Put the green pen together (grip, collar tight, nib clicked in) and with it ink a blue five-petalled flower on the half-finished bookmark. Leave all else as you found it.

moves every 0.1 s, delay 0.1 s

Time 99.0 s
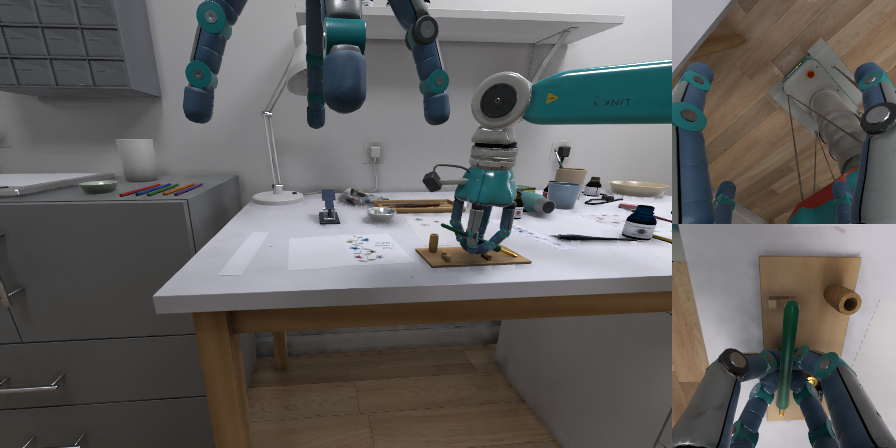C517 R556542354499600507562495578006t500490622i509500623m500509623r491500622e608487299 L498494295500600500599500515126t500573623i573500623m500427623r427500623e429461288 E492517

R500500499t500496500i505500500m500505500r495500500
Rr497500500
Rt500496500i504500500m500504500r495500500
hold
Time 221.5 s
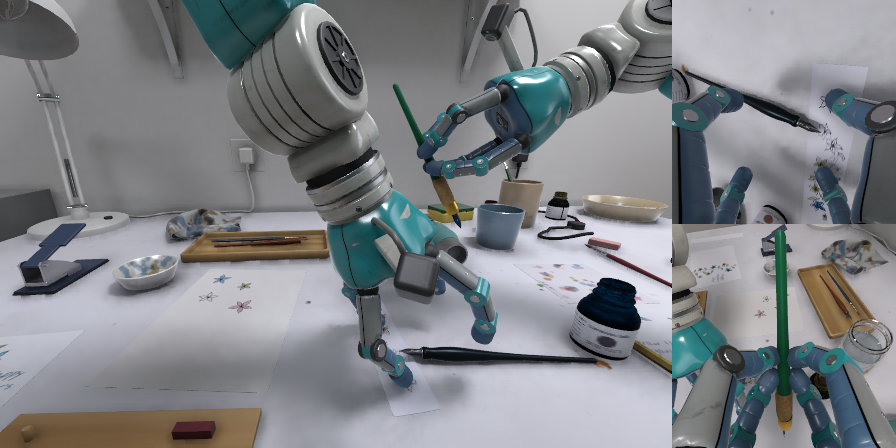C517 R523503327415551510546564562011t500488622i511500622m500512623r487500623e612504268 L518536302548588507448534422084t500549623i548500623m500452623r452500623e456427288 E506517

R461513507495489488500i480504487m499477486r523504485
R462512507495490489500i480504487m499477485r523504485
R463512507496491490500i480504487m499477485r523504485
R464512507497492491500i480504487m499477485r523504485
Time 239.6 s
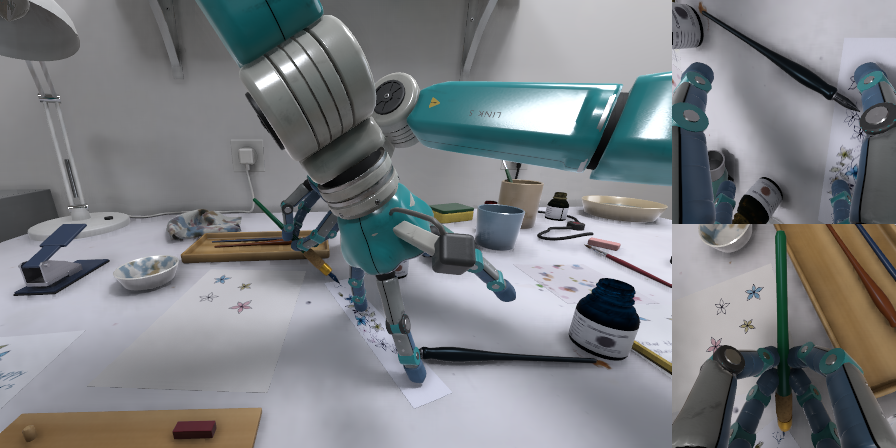C517 R484531341436577503571557540011t500488622i511500622m500512623r487500623e568495288 L520534310550585520470538413126t500573623i573500623m500427623r428500624e453430292 E506517

R504496499i480504487m499477486r522504486
R505497490i480504487m499477486r522504486
R506499483i480504487m499477485r522504486 Lr501500500
R503501487i480504487m499477485r522504486 Lr501500500
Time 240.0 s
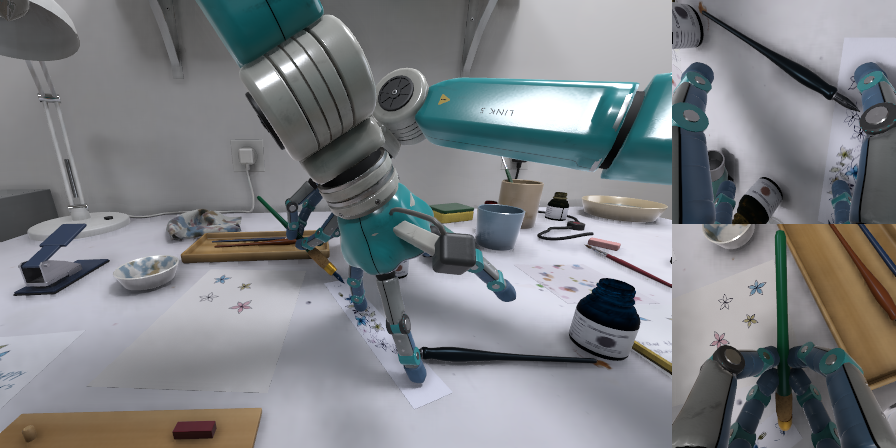C517 R486530339436577503572557540011t500488622i511500622m500512623r487500623e571496287 L520534310550585520470538413126t500573623i573500623m500427623r428500624e453430292 E506517

R499502496i480504487m499477485r522504486
R496501501i480504487m499477485r522504486 Lr501500500
R495500502i480504487m499477486r522504486
R495499502i480504487m499477486r522504486 Lr501500500
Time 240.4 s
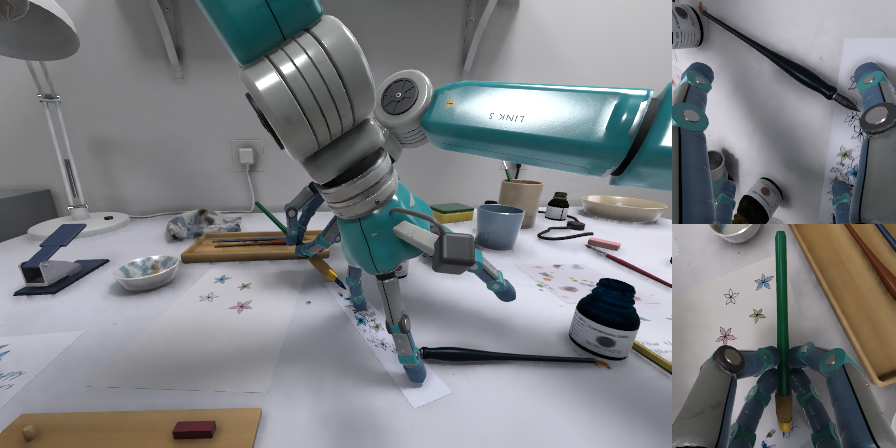C517 R486531337436577503571557540011t500488622i511500622m500512623r487500623e573497287 L520534310550585519470538413126t500573623i573500623m500427623r427500623e452430292 E506517

R497499503i480504487m499477486r522504486
R498499504i480504487m499477486r522504486
R500499504i480504487m499477486r522504486
R501499504i480504487m499477486r522504486
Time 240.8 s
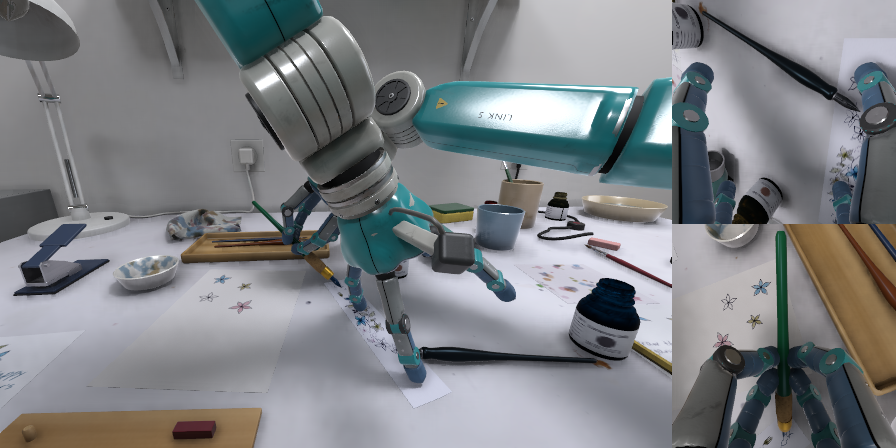C517 R484531338437577503572557540011t500488622i511500622m500512623r487500623e571496287 L520534310550584519469538413126t500573623i573500623m500427623r427500623e452430292 E506517

R502498504i480504487m499477486r522504486
R502498504i480504487m499477486r522504486
R501499504i480504487m499477486r522504486
R498499504i480504487m499477486r522504486
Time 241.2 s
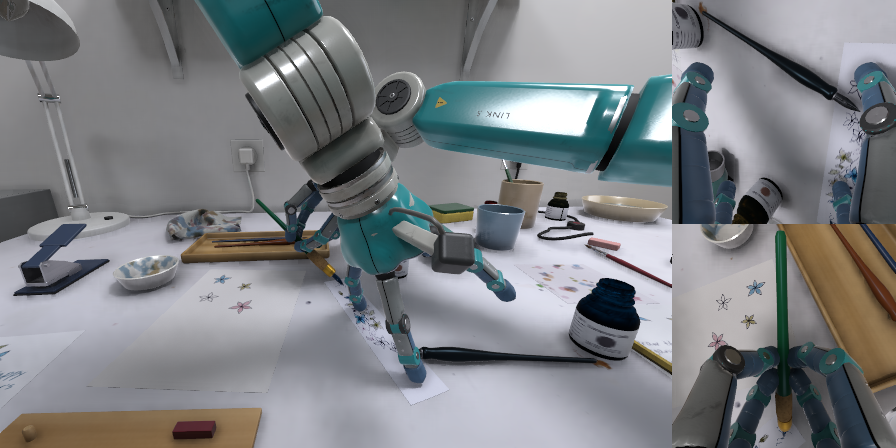C517 R485531340436577503572557540011t500488622i511500622m500512623r487500623e570496287 L520534310550584519470538413126t500573623i573500623m500427623r427500623e452430292 E506517

R497499504i480504487m499477486r522504486
R497499502i480504487m499477486r522504486 Lt500500499
Ri480504487m499477485r522504486 Lr501500501
Ri480504487m499477485r522504486
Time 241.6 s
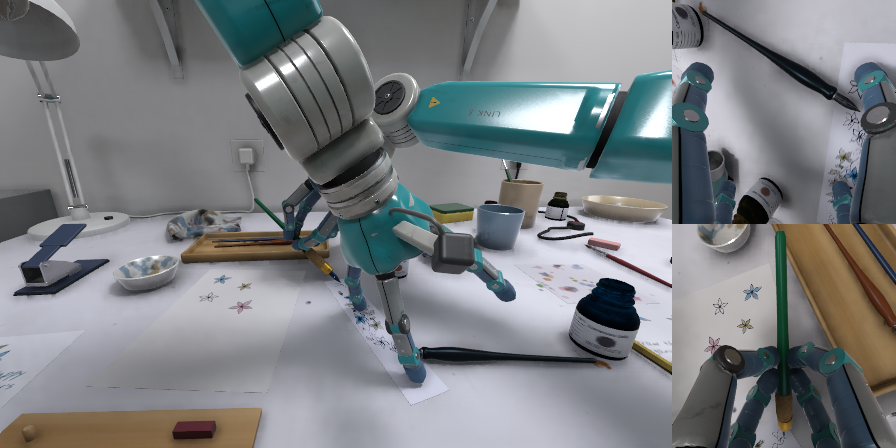C517 R484531341436577503571557540011t500488622i511500622m500512623r487500623e568495288 L520534310550584519470538413126t500573623i573500623m500427623r427500623e452430292 E506517

Ri480504487m499477486r522504486
Ri480504487m499477486r522504486
Ri480504487m499477486r522504486 Lt500500501
R501499500i480504487m499477486r522504486
Ri480504487m499477486r522504486
Ri480504487m499477486r522504486
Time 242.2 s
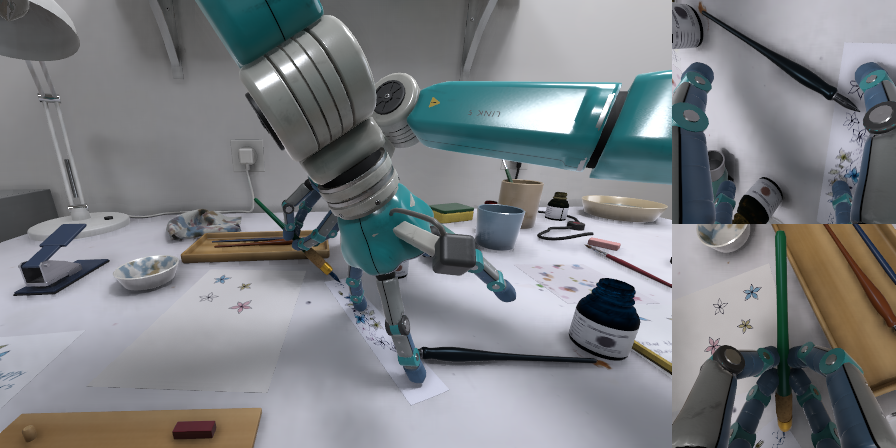C517 R484531341437577503572557540011t500488622i511500622m500512623r487500623e568495288 L520534310550584520470538413126t500573623i573500623m500427623r427500623e452430292 E506517

R500500500i480504487m499477485r522504486
Ri480504487m499477485r522504486
Ri480504487m499477486r522504486
R500498500i480504487m499477486r522504486
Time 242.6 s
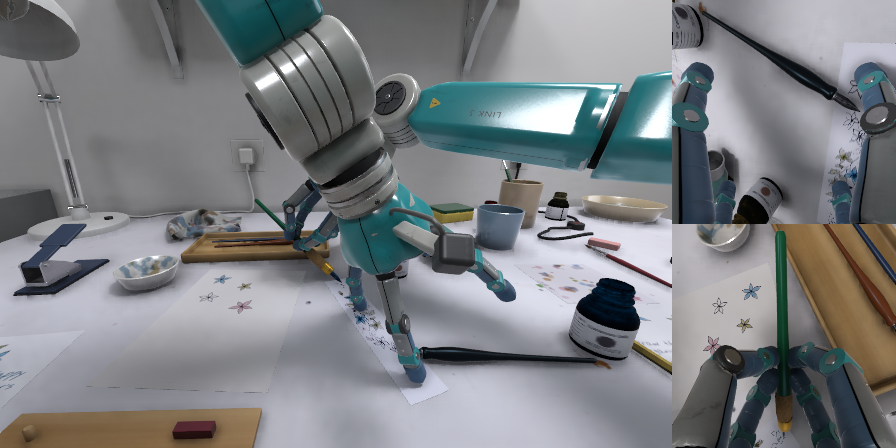C517 R485531341436577503572557540011t500488622i511500622m500512623r487500623e568495288 L520534310550585519469538413126t500573623i573500623m500427623r427500623e452430292 E506517

R501496499i480504487m499477486r522504486 L499504499r501500500
R503496498i480504487m499477486r522504486 L499503499
R506497498i480504487m499477485r522504486 L500502499
R506499497i480504487m499477485r522504486 L500501498
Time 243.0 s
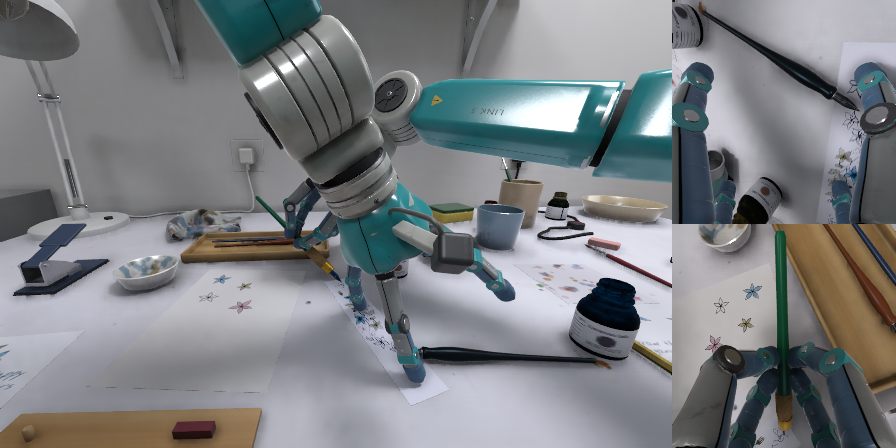C517 R485531341436577503571557540011t500488622i511500622m500512623r487500623e569495288 L520534310550584519470538413126t500573623i573500623m500427623r428500623e452430292 E506517

R505499496i480504487m499477485r522504486
R504499497i480504487m499477485r522504486
Ri480504487m499477486r522504486
R501499499i480504487m499477486r522504486
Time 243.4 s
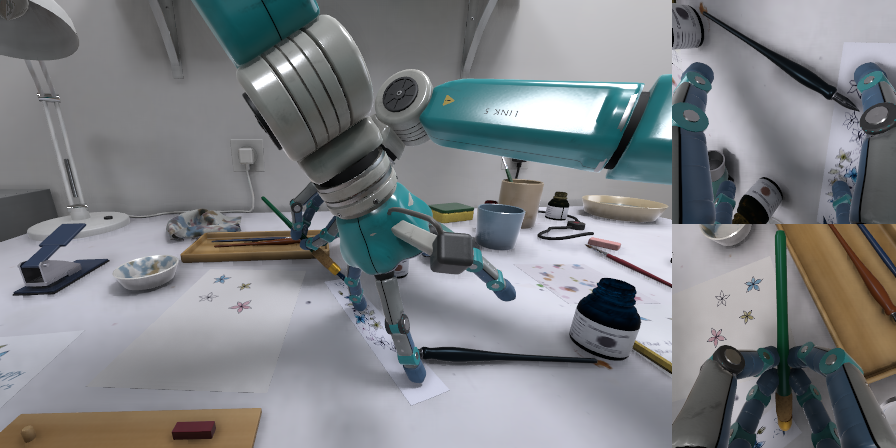C517 R487531340436577503572557540011t500488622i511500622m500512623r487500623e572496287 L520534310550584519470538413126t500573623i573500623m500427623r428500623e452431292 E506517

Ri480504487m499477485r522504486
Ri480504487m499477485r522504486
Ri480504487m499477485r522504486
Ri480504488m499477486r522504487
Ri480504488m499477486r522504487 Lr500500501
R499498499i480504487m499477485r522504486
Ri480504487m499477486r522504486
Ri480504487m499477486r522504486
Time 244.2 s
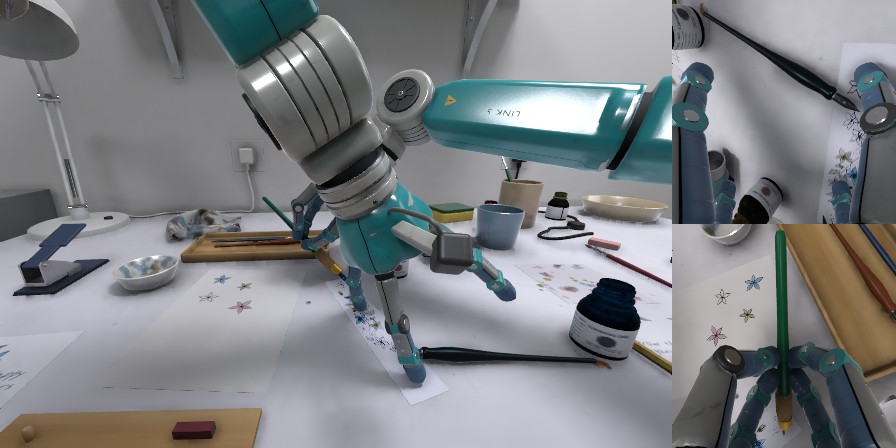C517 R488531340436577503571557540011t500488622i511500622m500512623r487500623e572496287 L520534310550584520469539413126t500573623i573500623m500427623r427500624e451431292 E506517

Ri480504487m499477486r522504486
Ri480504487m499477485r522504486
R499500500i480504487m499477485r522504486 Lr500500499
R498501500i480504487m499477485r522504486
R497501501i480504487m499477485r522504486
R496500502i480504487m499477486r522504486
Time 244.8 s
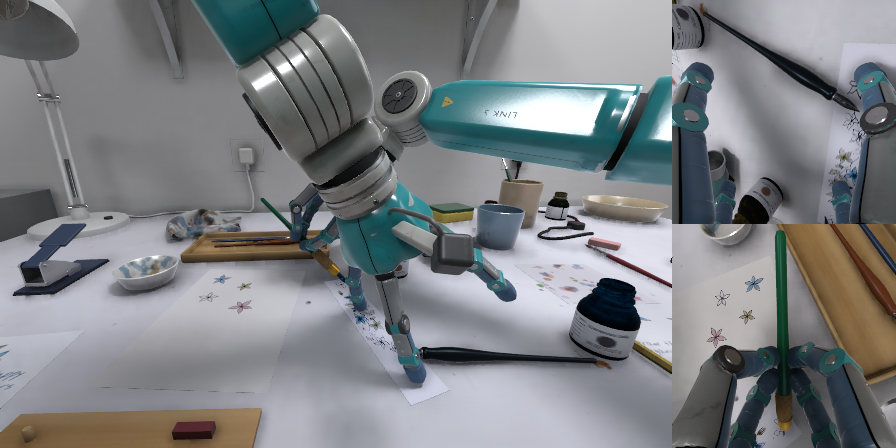C517 R487531340436577503571557540011t500488622i511500622m500512623r487500623e571496287 L520534310550584519469538413126t500573623i573500623m500427623r427500623e452431292 E506517

R495499500i480504487m499477486r522504486
R496498498i480504487m499477486r522504486
R496498497i480504487m499477486r522504486 Lt500500499
R497499496i480504487m499477486r522504486 Lr501500500
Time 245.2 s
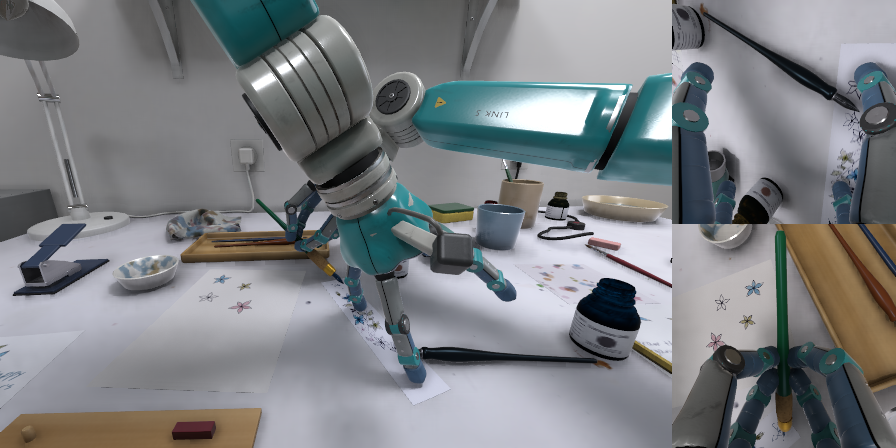C517 R485531340437577503572557540011t500488622i511500622m500512623r487500623e570495287 L520534310551584519469538413126t500573623i573500623m500427623r427500623e451431292 E506517

R498499495i480504487m499477486r522504486
R500499495i480504487m499477485r522504486
R499499495i480504488m499477486r522504487
R498499496i480504487m499477486r522504486 Lt500500501
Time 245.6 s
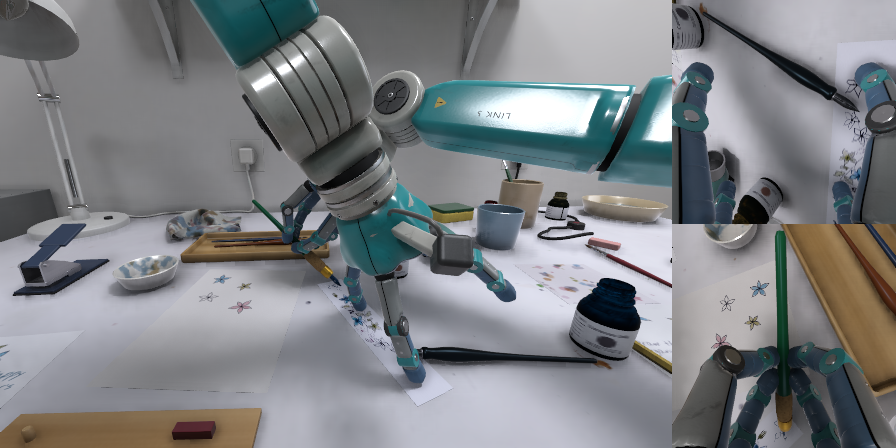C517 R484531338436577503572557540011t500488622i511500622m500512623r487500623e570496287 L520534310550584520469539413126t500573622i573500623m500427623r427500622e451431292 E506517

R496499497i480504487m499477486r522504486 Lr501500501
R495499498i480504487m499477486r522504486
Ri480504487m499477486r522504486
Ri480504487m499477486r522504486
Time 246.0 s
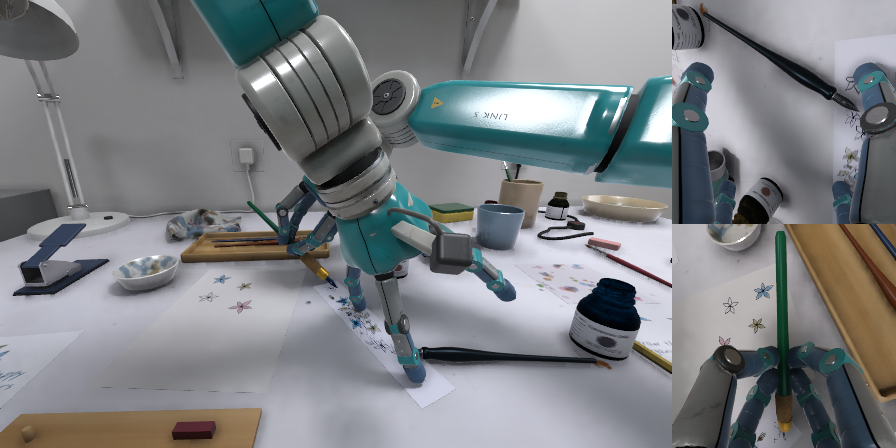C517 R483531338436577503571557540011t500488622i511500622m500512623r487500623e570496287 L520534310551584519469538413126t500572623i573500623m500427623r427500623e451431292 E506517

Ri480504487m499477486r522504486
Ri480504487m499477486r522504486 Lt500501500
R500498499i480504487m499477486r522504486
R501497498i480504487m499477486r522504486
R502495498i480504487m499477486r522504486
R503496499i480504487m499477485r522504486 L500502499500501499500t500501499
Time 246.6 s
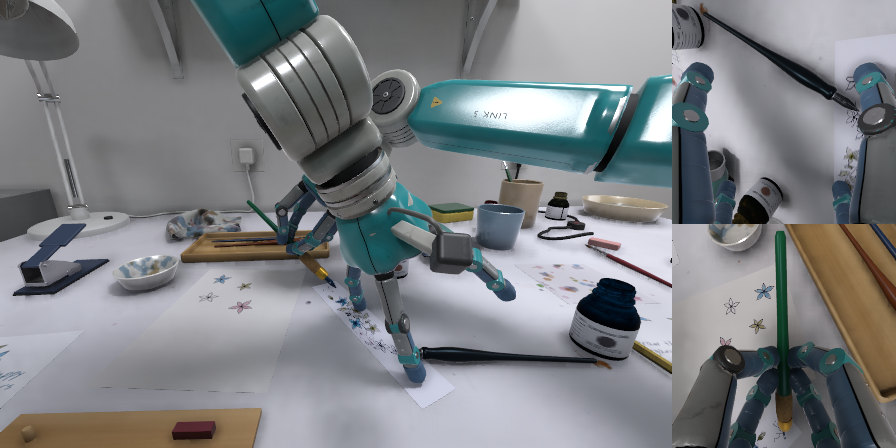C517 R483531337436577503571557540011t500488622i511500622m500512623r487500623e570496287 L520534310550584519469538413126t500572624i573500623m500427623r427500623e451431292 E506517

R504497500i480504487m499477485r522504486 L501502499500502499500
R505498501i480504487m499477485r522504486 L502502499500504499500
R506498503i480504487m499477485r522504486 L503502499500505499500r501500501
R508498503i480504487m499477485r522504486 L503502498500506499500
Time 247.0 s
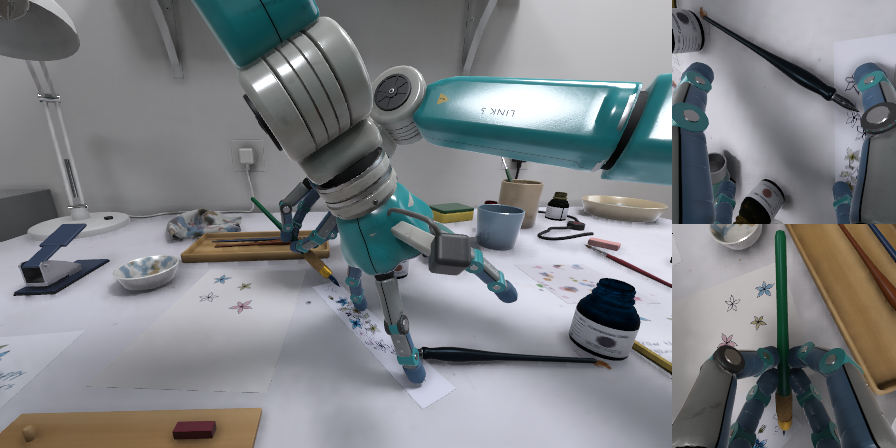C517 R485530337436577503571557540011t500488622i511500622m500512623r487500623e571496287 L521534310551584518467538414126t500573623i573500623m500427623r426500623e452431292 E506517

R508498503i480504487m499477485r522504486 L503502498499507499500
R508499503i480504487m499477485r522504486 L503502498499507499500r504500502
R507499503i480504488m499477486r522504487 L503502499500505499500
R506499502i480504488m499477486r522504487 L502503499r506500503
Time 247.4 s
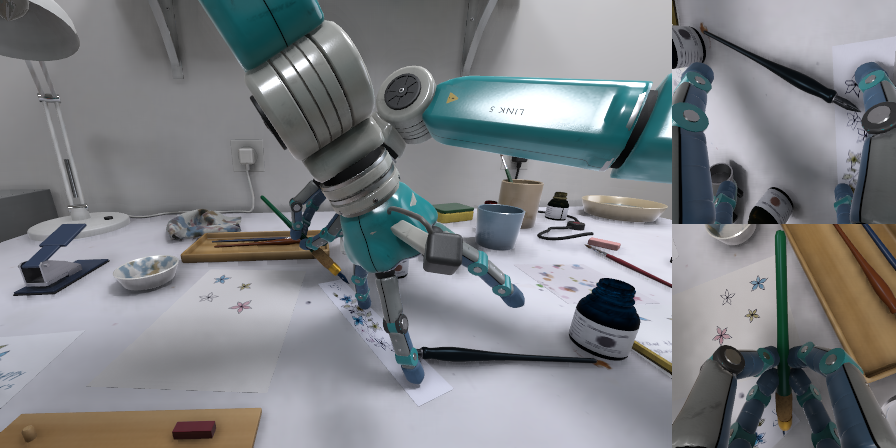C517 R488530339436577503571557540011t500488622i511500622m500512623r487500623e573496287 L522534309552584514460538417126t500573623i573500623m500427623r424500622e453431292 E506517

R504499501i480504487m499477485r522504486 L501504499r507500503
R502500500i480504487m499477485r522504486 L501505499499501498500t500499501r507500502
Ri480504487m499477485r522504486 Lt500498501
Ri480504487m499477485r522504486 L501506499r508500502
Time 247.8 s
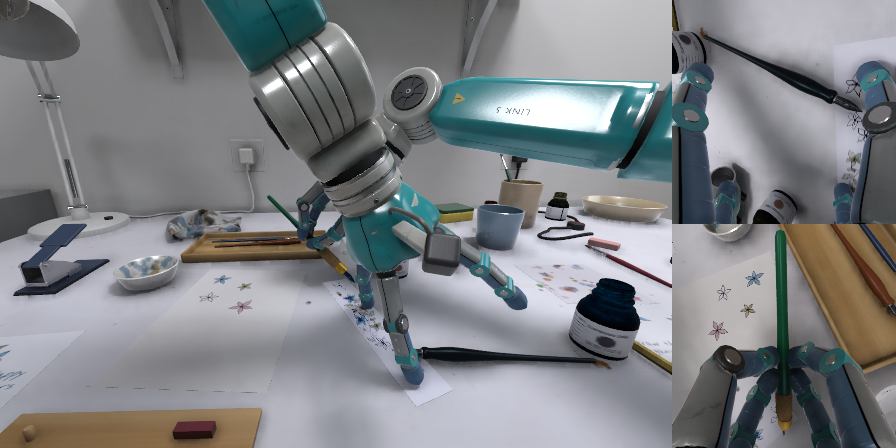C517 R490530340436577503571557540011t500488622i511500622m500512623r487500623e574496287 L522534309552584513458538418126t500574623i573500623m500427623r424500622e453431292 E506517

Ri480504487m499477485r522504486 Lr509500503
Ri480504487m499477485r522504486
Ri480504488m499477486r522504486 Lr510500504
R499499500i480504488m499477486r522504486 L501505499500501498500t500497501
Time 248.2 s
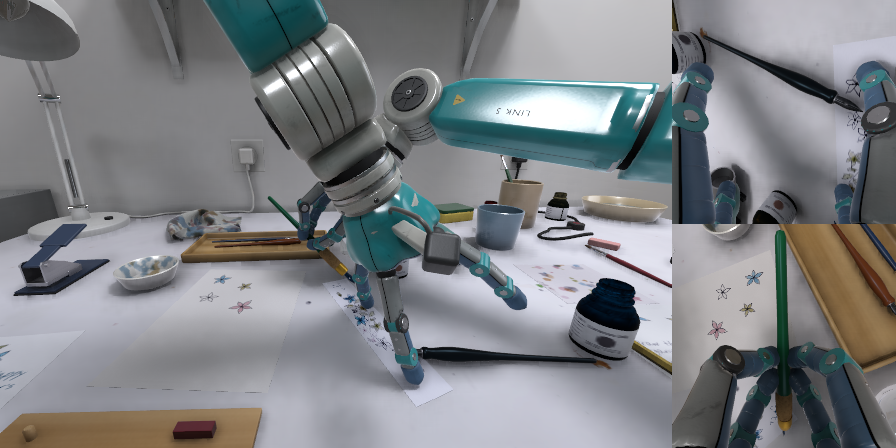C517 R490530340436577503572557540011t500488622i511500622m500512623r487500623e574496287 L522534309552585512458538418126t500574623i573500623m500427623r424500622e454431291 E506517

R495499499i480504487m499477485r522504486 Lr511500504
R491500498i480504487m499477485r522504486
R492501499i480504487m499477485r522504486 Lt500497502r511500505
R496501500i480504487m499477485r522504486 Lr511500504
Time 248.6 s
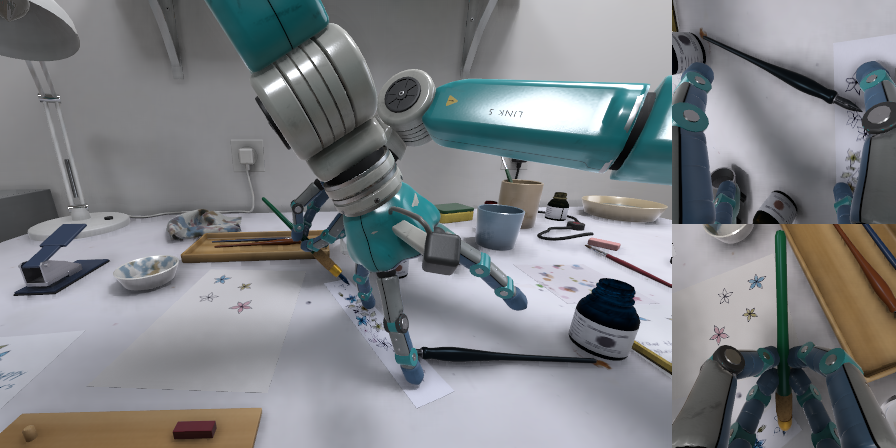C517 R487531339436577503571557540011t500488622i511500622m500512623r487500623e573496287 L522534309552585512458538418126t500574623i573500623m500427623r426500622e454430291 E506517

R497500501i480504488m499477486r522504486 Lt500496502r511500504
R496499502i480504487m499477486r522504486 L501506499
R495498501i480504487m499477486r522504486 Lt500496501
R496499499i480504487m499477486r522504486
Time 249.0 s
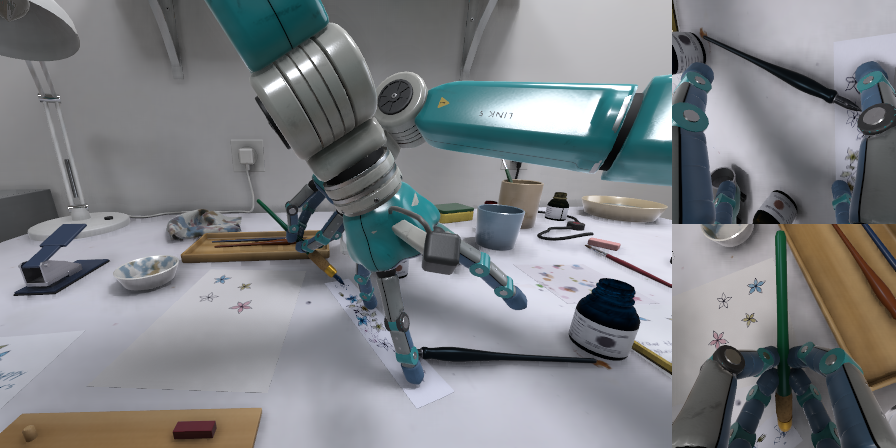C517 R486531340436577503572557540011t500488622i511500622m500512623r487500623e571496287 L522534309552585512458538418126t500574623i573500623m500427623r428500623e454430291 E506517

R497499497i480504487m499477485r522504486
R497499496i480504487m499477485r522504486 Lt500496501
R499499496i480504487m499477485r522504486
R500499495i480504488m499477486r522504486 Lr508500503
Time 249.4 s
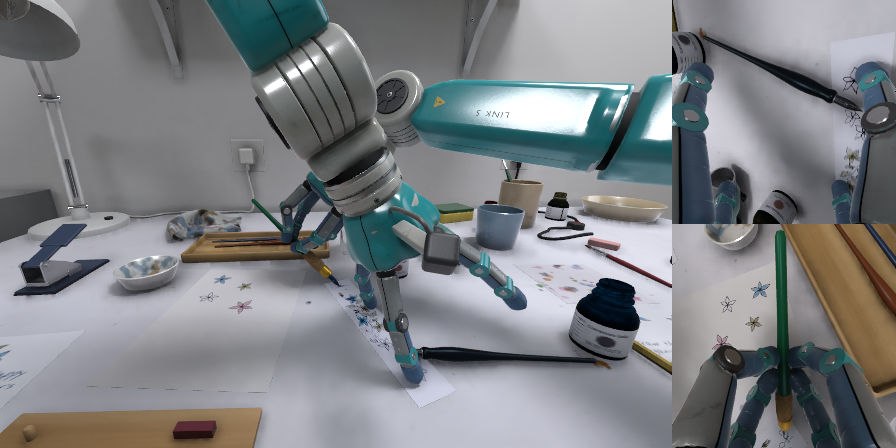C517 R484531338436577503571557540011t500488622i511500622m500512623r487500623e570496288 L522534309552585512458538418126t500573623i573500623m500427623r428500623e454430291 E506517

R500499495i480504488m499477486r522504486
R498500496i480504487m499477486r522504486 Lt500496502
R496500498i480504487m499477486r522504486
R495499498i480504487m499477486r522504486 Lr507500503
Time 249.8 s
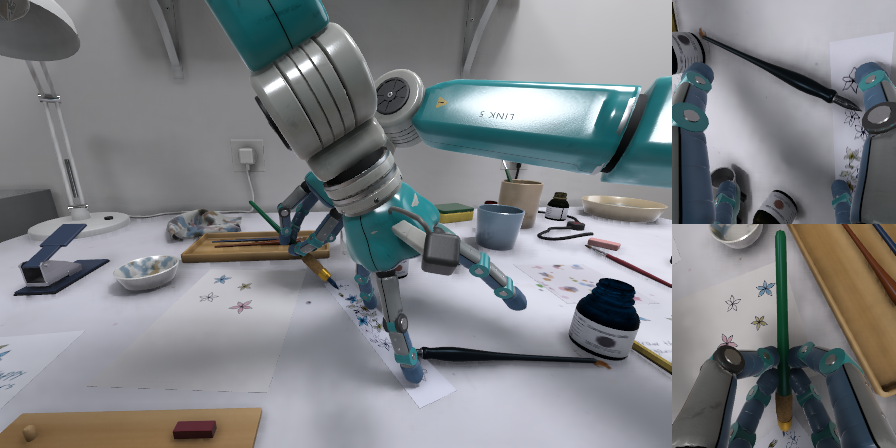C517 R483531337436577503571557540011t500488622i511500622m500512623r487500623e571496287 L522534309552585512457538418126t500573623i573500623m500427623r428500624e454430291 E506517

Ri480504487m499477486r522504486
Ri480504487m499477485r522504486 Lr507500502
Ri480504487m499477485r522504486 Lt500496501
Ri480504487m499477485r522504486 Lr506500502
Ri480504487m499477486r522504486 Lr506500502
Ri480504487m499477486r522504486
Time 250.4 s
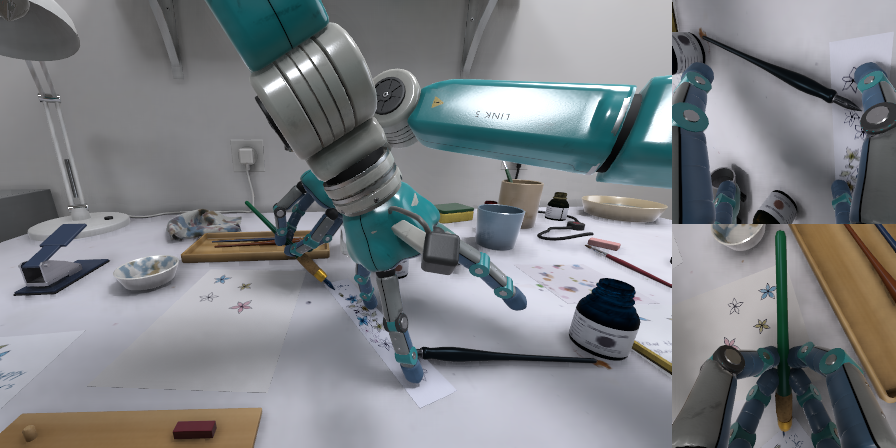C517 R482531336436577503571557540011t500488622i511500622m500512623r487500623e570496287 L522534309552585512457538418126t500573623i573500623m500427623r428500624e454430291 E506517

R500499501i480504487m499477486r522504486
Ri480504487m499477486r522504486 Lr505500502
Ri480504487m499477485r522504486
Ri480504487m499477485r522504486
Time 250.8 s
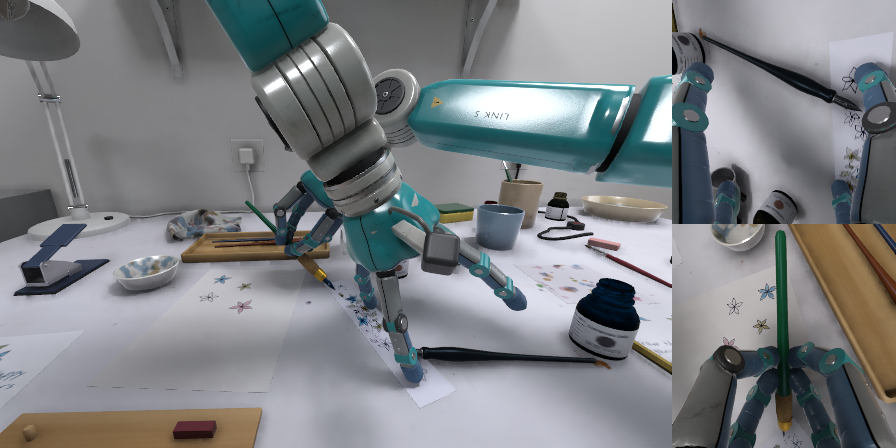C517 R482531337436577503571557540011t500488622i511500622m500512623r487500623e570496287 L522534309552585512457538418126t500573623i573500623m500427623r428500624e454430291 E506517

Ri480504487m499477486r522504486
Ri480504487m499477486r522504486
R501499500i480504488m498477486r522504486
R502497500i480504487m498477485r522504486 Lr504500502
R506497503i480504487m498477485r522504486 Lr504500501
R513497508i480504487m498477485r522504486
R514499510i480504488m498477486r522504486
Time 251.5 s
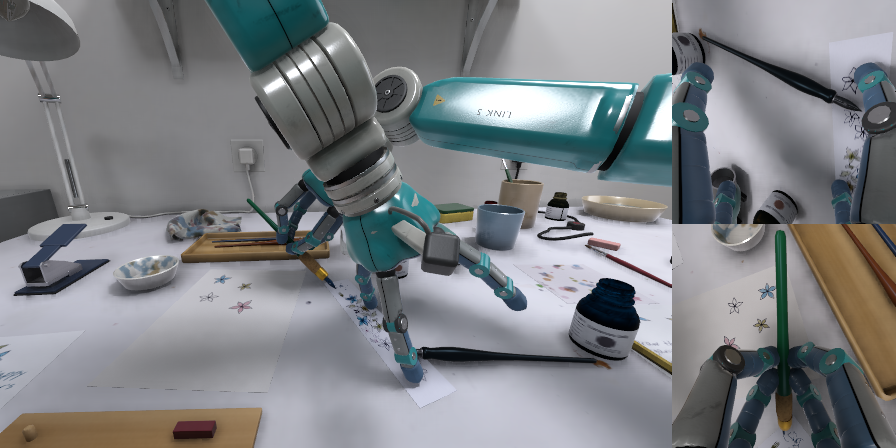C517 R483530337436577503571557540011t500488622i511500622m500512623r487500623e571496287 L522534309552585512457538418126t500572623i573500623m500427623r428500624e454430291 E506517

R507501506i480504488m498477486r522504486
R500502501i480504488m498477486r522504486 Lr503500501
R497501497i480504487m498477485r522504486
R497500496i480504487m498477485r522504486 Lt500497502
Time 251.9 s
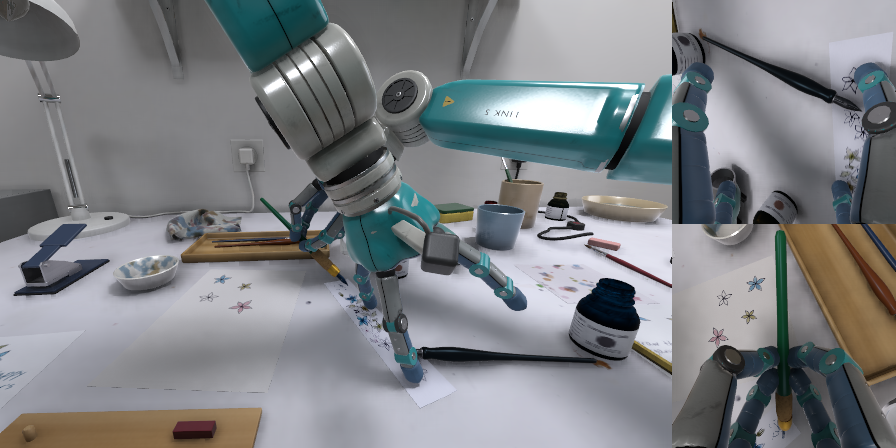C517 R487531340436577503571557540011t500488622i511500623m500512623r487500623e572496287 L522534309552585512457538418126t500572623i573500623m500427623r428500623e454430291 E506517

R496499497i480504487m498477486r522504486
R496499499i480504487m498477486r522504486
R496499500i480504487m498477486r522504486
R496499501i480504487m498477486r522504486 Lt500497501r502500502
